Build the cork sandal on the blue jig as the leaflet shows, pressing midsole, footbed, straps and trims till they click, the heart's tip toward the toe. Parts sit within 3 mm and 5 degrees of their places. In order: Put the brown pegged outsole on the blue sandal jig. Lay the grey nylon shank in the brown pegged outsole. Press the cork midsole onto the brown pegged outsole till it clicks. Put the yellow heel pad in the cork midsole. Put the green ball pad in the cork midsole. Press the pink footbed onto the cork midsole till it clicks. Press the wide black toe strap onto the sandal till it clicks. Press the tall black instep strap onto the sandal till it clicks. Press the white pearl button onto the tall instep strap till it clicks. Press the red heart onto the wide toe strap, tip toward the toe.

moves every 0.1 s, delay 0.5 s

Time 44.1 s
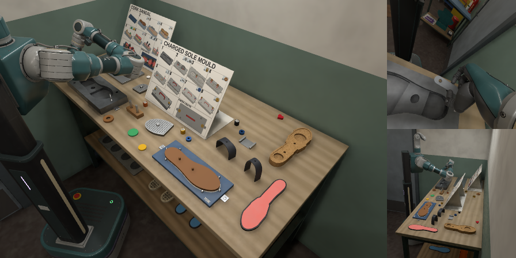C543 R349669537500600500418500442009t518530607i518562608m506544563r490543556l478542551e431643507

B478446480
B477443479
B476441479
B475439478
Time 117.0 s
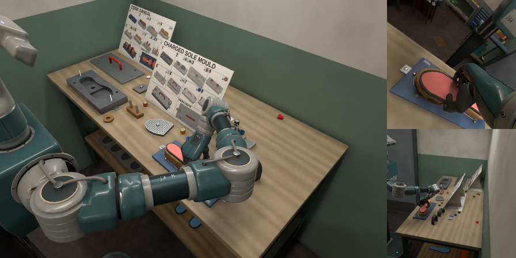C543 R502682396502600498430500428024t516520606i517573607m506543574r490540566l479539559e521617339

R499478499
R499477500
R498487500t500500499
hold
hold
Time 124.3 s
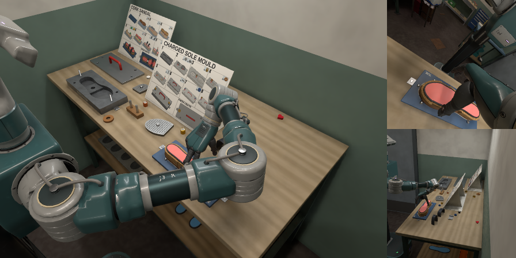C543 R506667391502600497429499430096t515488623i524606624m506604625r490540566l479539560e523608333

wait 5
R499488501500501500500e499491500
R500477503500504500500e499484500
R504474508501511500500e498479501
R507481512500516500500t500501500i500499500m500499500
R508491514500519500500
R508496514500520500500
R509500514501521500500t500499500i500501500
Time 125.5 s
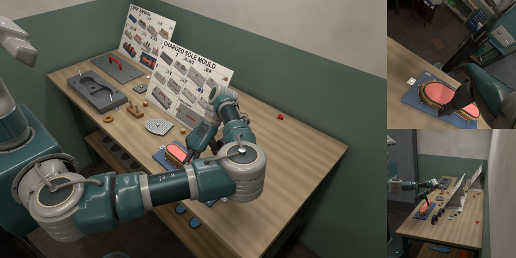C543 R506666391502600497429499430096t515488623i523606624m506606625r490540566l479539560e523606333

R509500514501520499500t500501501i500499501m500499500e500500500
R508500514501520499500t500500501i500500501m500500501
R507499514501520500500m500501500
R508500514501520500500m500501500
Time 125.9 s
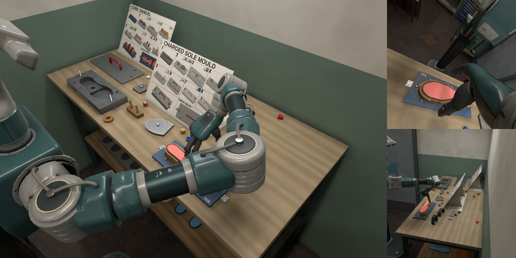C543 R509658395501600497417499445096t515489623i523605624m506606625r490540566l479539560e523601334

R509499514500520500500
R508500514500520499500m500499500
R508500514501520499500e500498498
R508499514501520499500
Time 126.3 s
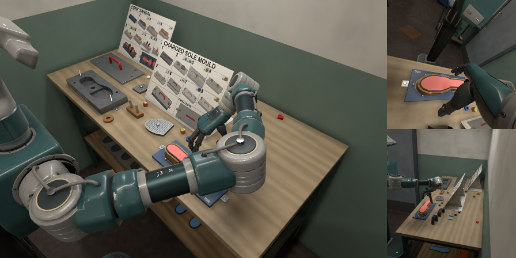C543 R513658401500600497404500471096t515489623i523605624m506605625r490540566l479539560e523601334

R508498514501520500500
R508500514501520500500
R509500513501520499500
R508500514501520499500
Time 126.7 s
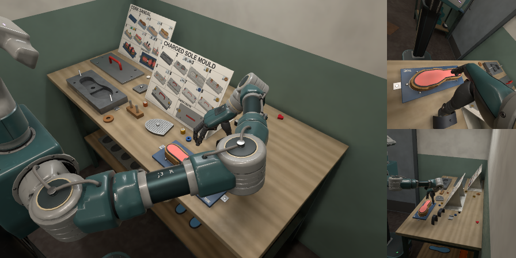C543 R517658407499600497400499499096t515488623i523603625m506606625r490540566l479539560e523603334

R507499514501520499500t500501500i500501500
R507499514501520499500e500496497
R508499514500520499500
R508499514500520499500
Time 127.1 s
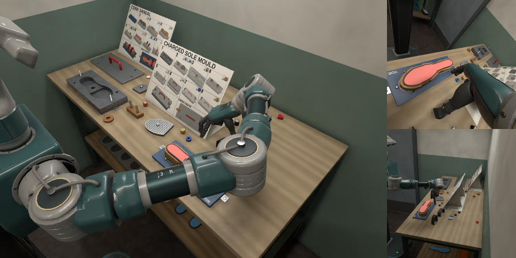C543 R520658413499600498404499527096t515488623i523603625m506605625r490540566l479539560e523602333

R508501514501520500500m500499500
R508508514501520499500
R508518512501519499500
R505530509500514499500e500510503
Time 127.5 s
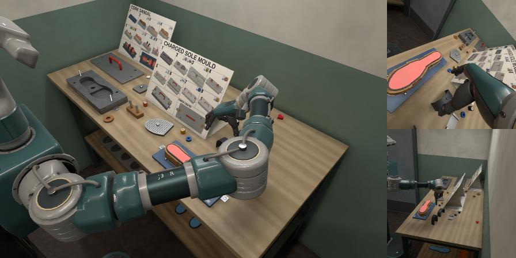C543 R524658419499600499415500553096t515490623i523604625m506605625r490540566l479539560e523602332

R502535505500507500500e499514503
R499527502500503500500e500512505
R498514500
R498505500501500499500
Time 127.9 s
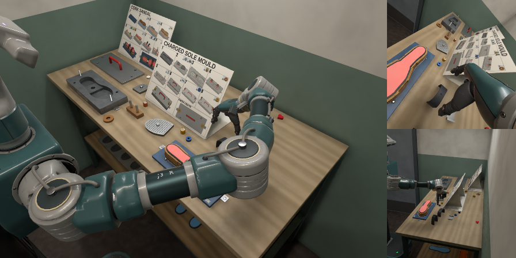C543 R528659425499600499434500575096t515489623i523604625m506605625r490540566l479539560e523601331

hold
hold
hold
R498507498t500505501i500495501m500495500
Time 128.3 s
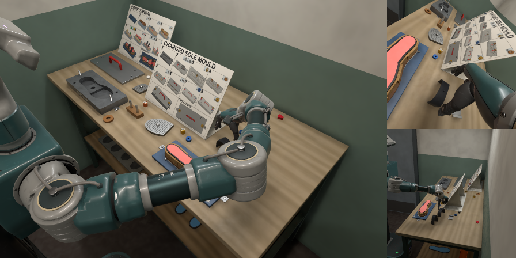C543 R530671427499600499445500583096t515489623i523604625m506604625r490540566l479539560e523606333

R497516497t500510502i500496501m500497500r500500499l500500499
R497525497t500504501r500500499l501500500
R497526499i500499500m500498500r500501500
R498525500r500500501
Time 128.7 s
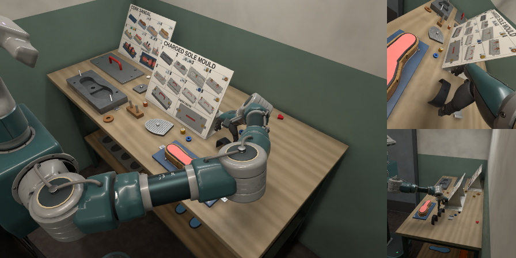C543 R530673427500600500445500583096t515489623i523604625m506604625r490540566l479539560e524606332

R498519500
R499510500
R498503500e499499502
hold
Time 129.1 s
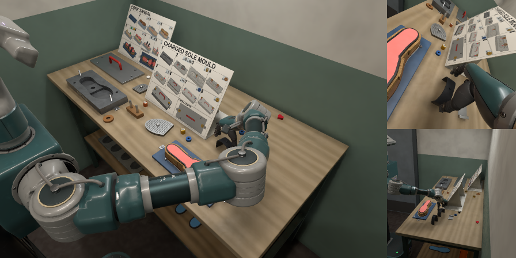C543 R529680427500600500445500583090t515496625i523600626m506601625r490540566l479539559e524610332

Rt500503500i500499500m500497500
Rt500505500i500496500m500495500
Rm500495500
Rt500504500i501497500m500495500
